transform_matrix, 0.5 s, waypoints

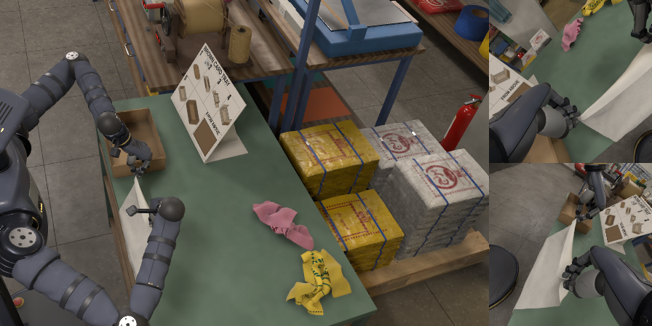R 434 -119 1010, -14 1 -99, 18 98 -2, 0, tips 14 41 125, 23 55 126, 6 57 125, -10 43 56, -22 42 51. L 435 106 1010, -14 0 -99, -97 18 13, 0, tips 15 -41 123, 25 -50 126, 5 -42 122, -10 -43 56, -22 -41 51. Base. Camera 226 -1037 2270, 33 62 -72, 93 -36 11
right matrix: -0.975 0.177 -0.137 0.434 0.178 0.984 0.006 -0.119 0.136 -0.019 -0.991 1.010; gripper: 0.000; thumb: 0.014 0.041 0.125; index: 0.023 0.055 0.126; middle: 0.006 0.057 0.125; ring: -0.010 0.043 0.056; little: -0.022 0.042 0.051
left matrix: -0.178 -0.975 -0.136 0.435 -0.984 0.179 0.001 0.106 0.024 0.134 -0.991 1.010; gripper: 0.000; thumb: 0.015 -0.041 0.123; index: 0.025 -0.050 0.126; middle: 0.005 -0.042 0.122; ring: -0.010 -0.043 0.056; little: -0.022 -0.041 0.051
base: 0.000 0.000 0.000

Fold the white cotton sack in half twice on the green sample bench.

right matrix: -0.929 0.370 -0.020 0.541 0.370 0.929 0.004 -0.122 0.020 -0.004 -1.000 0.949; thumb: 0.018 0.066 0.114; index: 0.021 0.042 0.120; middle: 0.006 0.047 0.120; ring: -0.010 0.044 0.056
left matrix: -0.139 -0.990 -0.025 0.541 -0.990 0.139 -0.005 0.107 0.008 0.024 -1.000 0.949; thumb: 0.018 -0.060 0.115; index: 0.020 -0.037 0.120; middle: 0.005 -0.038 0.119; little: -0.021 -0.041 0.051
